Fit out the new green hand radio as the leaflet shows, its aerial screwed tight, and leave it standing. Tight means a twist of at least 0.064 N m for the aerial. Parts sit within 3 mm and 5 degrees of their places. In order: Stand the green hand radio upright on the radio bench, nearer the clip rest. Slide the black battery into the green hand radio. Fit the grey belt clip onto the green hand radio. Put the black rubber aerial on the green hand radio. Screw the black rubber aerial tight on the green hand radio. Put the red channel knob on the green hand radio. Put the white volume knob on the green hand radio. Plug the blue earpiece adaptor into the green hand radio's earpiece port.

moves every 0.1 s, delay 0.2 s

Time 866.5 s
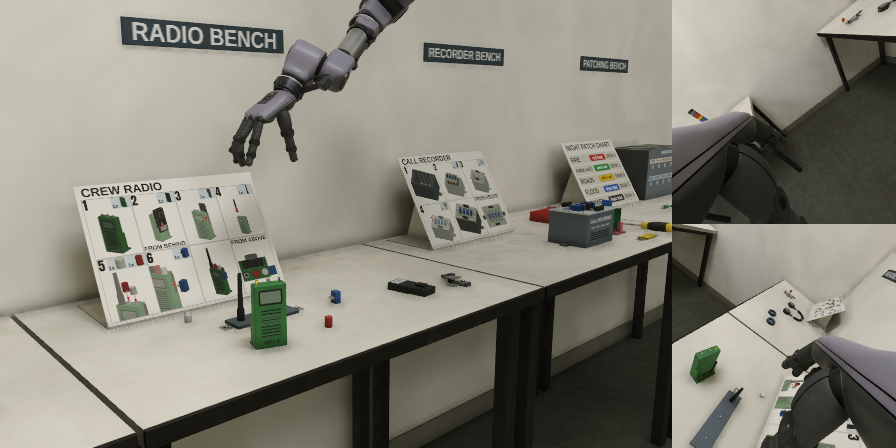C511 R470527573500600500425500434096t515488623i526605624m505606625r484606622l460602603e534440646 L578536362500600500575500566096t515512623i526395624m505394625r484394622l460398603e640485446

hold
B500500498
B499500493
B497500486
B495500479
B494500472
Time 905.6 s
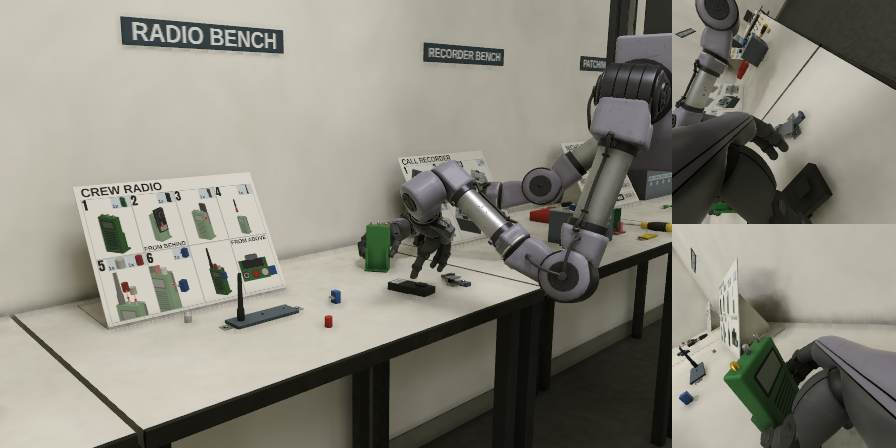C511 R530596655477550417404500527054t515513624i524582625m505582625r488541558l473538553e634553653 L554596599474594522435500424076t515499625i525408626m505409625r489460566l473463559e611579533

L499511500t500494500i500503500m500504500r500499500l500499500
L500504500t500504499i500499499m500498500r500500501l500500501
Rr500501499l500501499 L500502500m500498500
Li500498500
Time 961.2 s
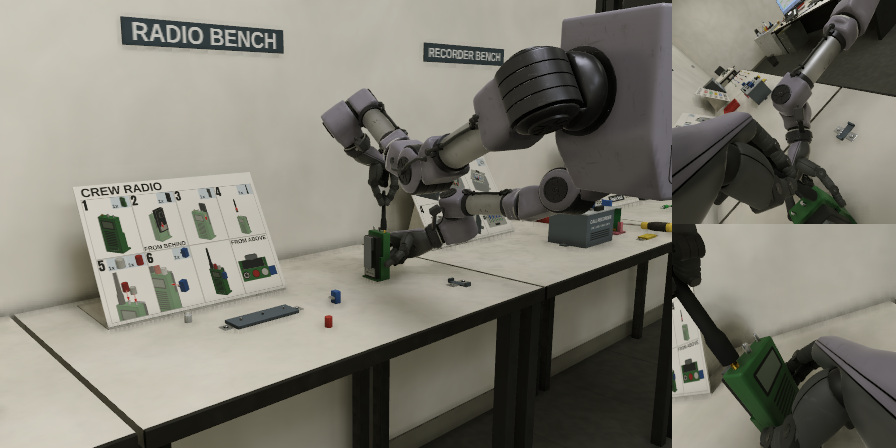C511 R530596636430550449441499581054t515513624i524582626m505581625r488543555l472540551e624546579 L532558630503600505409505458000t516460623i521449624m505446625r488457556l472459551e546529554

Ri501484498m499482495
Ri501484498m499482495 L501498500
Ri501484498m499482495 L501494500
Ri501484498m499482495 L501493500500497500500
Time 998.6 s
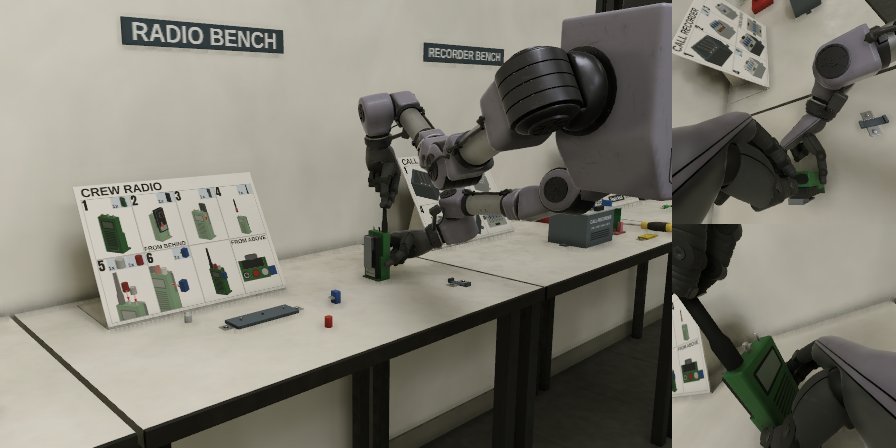C511 R530596636430550449441499581054t515513624i524582626m505581625r488543555l472540551e624546579 L533559631480594474442467425001t516461624i521446625m505445625r488458556l472461552e559527559

Ri502484498m498482496 L501500496499549499500
Ri502484498m498482496 L501500497499526499500
Ri502484498m498482495 L500500498499508500500
Ri502484498m498482495 Lt499484494m500508496r500499500l500499499
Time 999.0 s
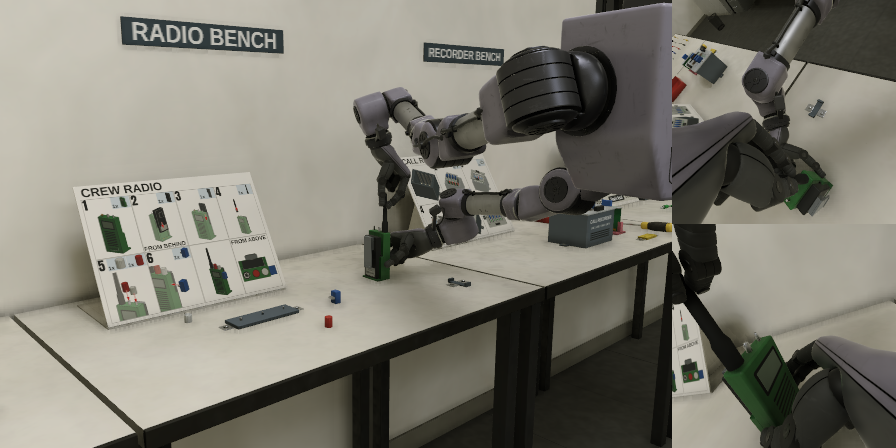C511 R530596636430550449441499581054t515513624i524582626m505581625r488543555l472540551e624546579 L533559631469595492409468475001t516461624i521445625m505445625r488458556l472461551e557518561

Ri502484498m498482495 Lt499482493m500509496
Ri502484498m498482495 L500500500499498500500t499490497i500506498m500505498
Ri502484498m498482495 L500500499499496500500t500499500i500501500m500501500r500501500l500501501
Ri502484498m498482495 L500500500499484500500t500501500i500499500m500499500
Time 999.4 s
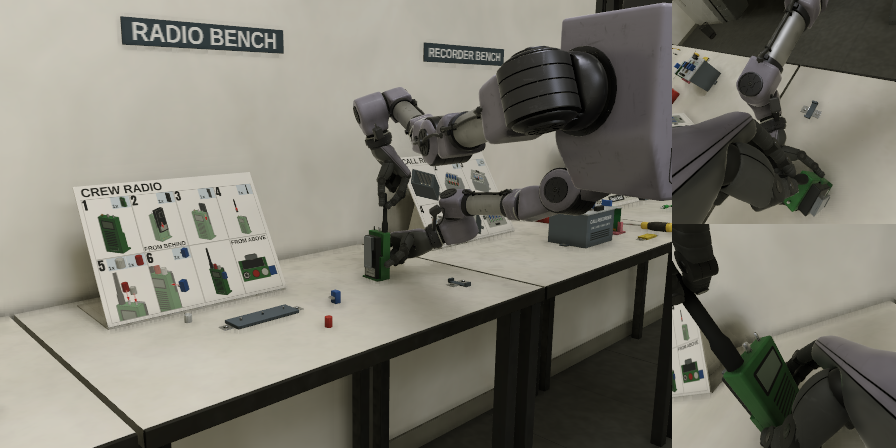C511 R530596636430550449441499581054t515513624i524582625m505582625r488543555l472540551e624546579 L533559631469595492409468476001t516461624i521445626m505445625r488457556l472460550e557517561

Ri502484498m498482496 L500501501499464501500
Ri502484498m498482496 L499501503499448501500t500500499i500499499m500498499
Ri502484498m498482495 L499501503499441501500i500499500
Ri502484498m498482495 L497500503500441500500t500504500i500495500m500495500
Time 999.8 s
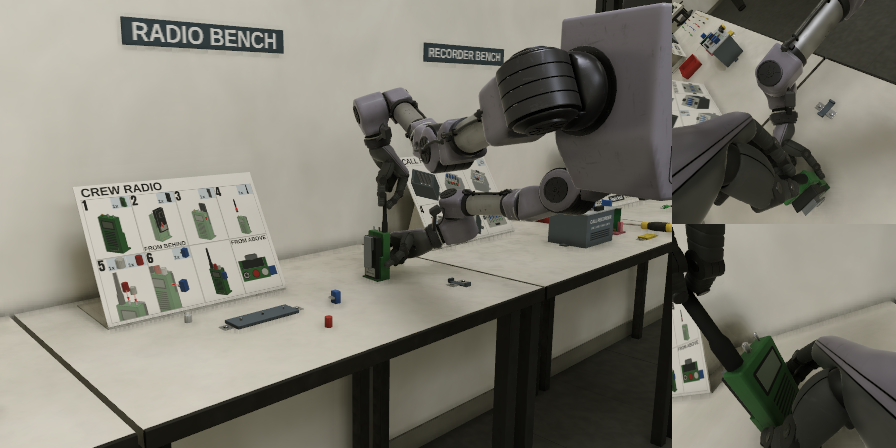C511 R530596636430550449441499581054t515513624i524582626m505582625r488543555l472540551e624546579 L533559631475594478429467439005t516463625i521444626m505443625r488458556l472461551e558524560

Ri502484498m498482495 L497500502500440501500t500505500i501494500m500496501r500501504l500501503
Ri502484498m498482495 L497501501500440501500t499505500r500502506l500501505
Ri502484498m498482495 L498501500499440500500t499502500i500498500r500502506l500502505
Ri502484498m498482495 L497501500499441500500t499500500i500501500r500501506l500501505
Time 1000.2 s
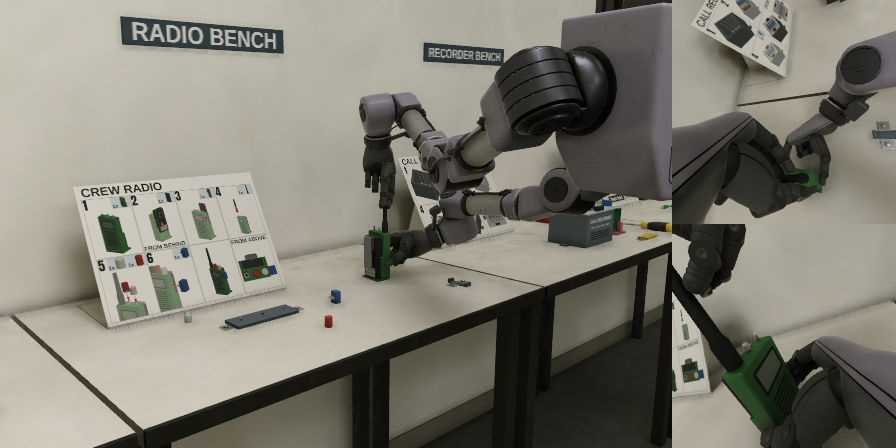C511 R530596635430550449441499581054t515513624i524582625m505582625r488543555l472540551e624546579 L532559631500594466500466406015t516468624i522438625m505439625r488459559l473462554e563532558

Ri502484498m498482495 L497500499499440501500i500501500
Ri502484498m498482496 L498500498499440501500
Ri502484498m498482496 L498501497499441501500r500500501
Ri502484498m498482495 L498501497499442501500
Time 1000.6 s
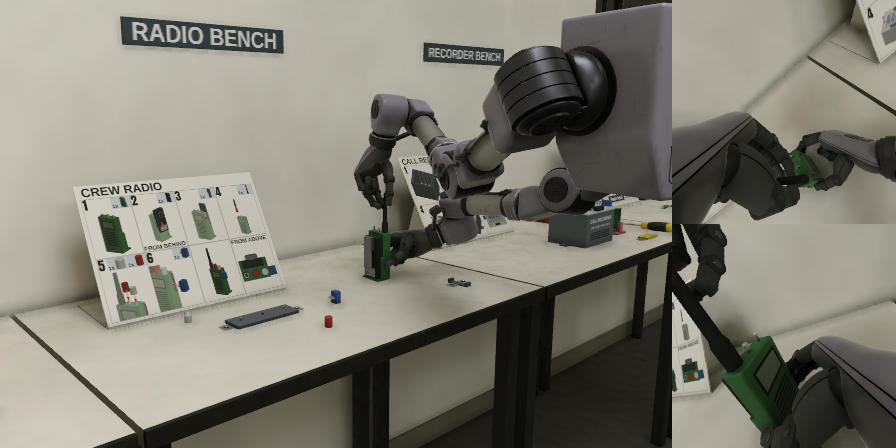C511 R530596635430550449441499581054t515513624i524582625m505582625r488543555l472540551e624546579 L532559632526594477570465438015t515468624i522438625m505439625r489460565l473463559e567533558

Ri502484498m498482495 L500501497499441501500
Ri502484498m498482495 L500500497499441501500
Ri502484498m498482495 L500500496499440500500
Ri502484498m498482495 L500499496500451500500
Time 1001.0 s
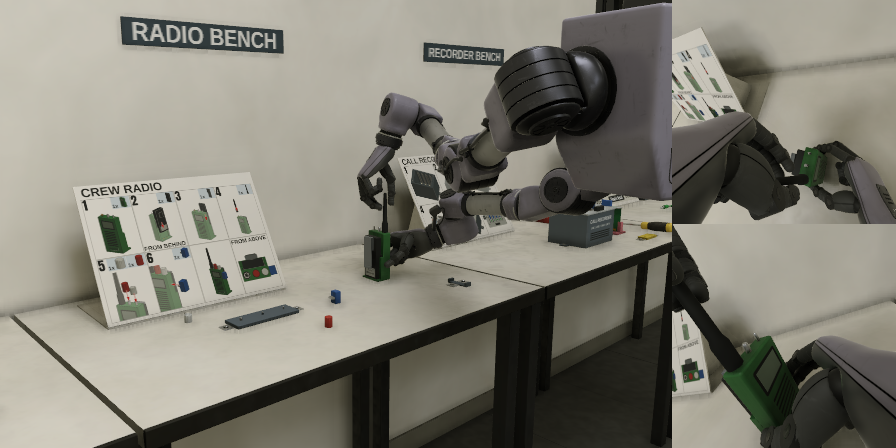C511 R530596635430550449441499581054t515513624i524582625m505582625r488543555l472540551e624546579 L532559631534594503593466511015t515468624i522438625m505439625r489460565l473463559e568528560

Ri502484498m498482495 L500499498500473501500
Rt503534492i502484498m498482496
Ri502484498m498482496
Ri502484498m498482495
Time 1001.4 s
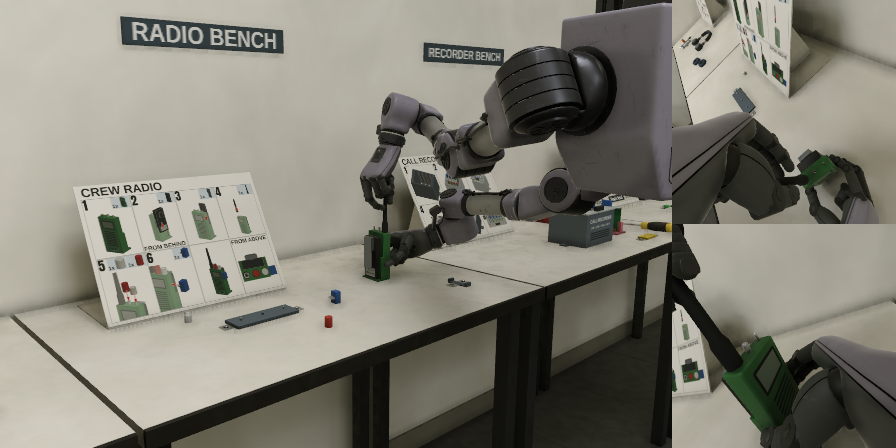C511 R530596636430550449441499581054t515513624i524582625m505581625r488543555l472540551e624546579 L532559631528594518579467551015t515468624i522438625m505439625r489460565l473463559e567523561

Ri502484498m498482495
Ri502484498m498482495
Ri502484498m498482495 L500501500
Ri502484498m498482495
Ri502484498m498482495
Ri502484498m498482495
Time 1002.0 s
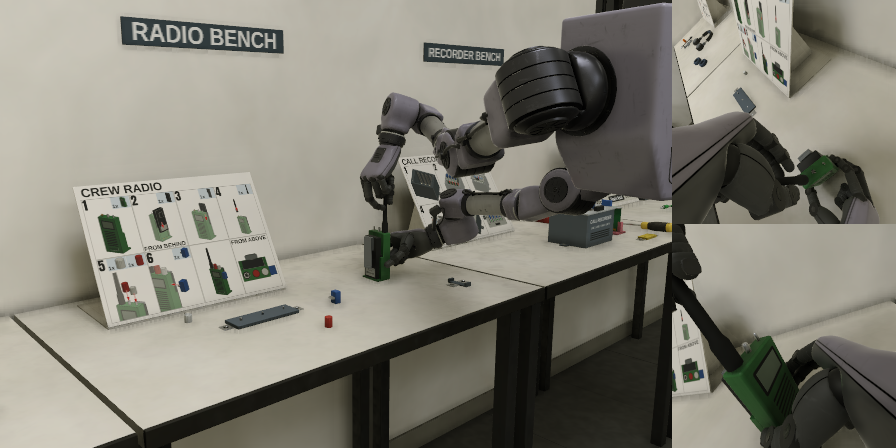C511 R530596635430550449441499581054t515513624i524582625m505582625r488543555l472540551e624546579 L532559631529594518579467551015t515468624i522438625m505439625r489460565l473463559e567523561

Ri502484498m498482495 L500501499
Ri502484498m498482495 Lt500499500i500502500m500502500
Ri502484498m498482495 Lt500495500i500505500m500505500
Ri502484498m498482495 L501500500500501500500i499505500m500505500
Ri502484498m498482495 L501500501500504500500t500495500i499506500m500505500
Ri502484498m498482496 L500500501500509500500t500501500i499506500m500505500
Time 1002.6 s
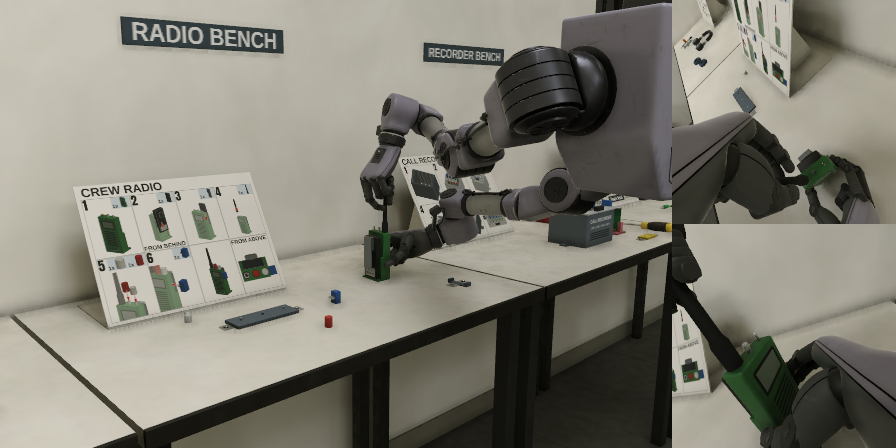C511 R530596635430550449441499581054t515513624i524582625m505581625r488543555l472540551e624546579 L532559631529594518579467551009t515466624i521441626m505442626r489460565l473463559e567523561

R500501500i502484498m498482496 L499500501500526499500t500499500m500501500
Ri502484498m498482495 L500500502500545499500t501491497i500503498m500503498
Ri502484498m498482495 L500500503501556499500t502482494i500505497m500505496r500500498l500500498
Rt502534492i502485498m498482496 L501500503501558500500t502478491i499509495m500508495r500500497
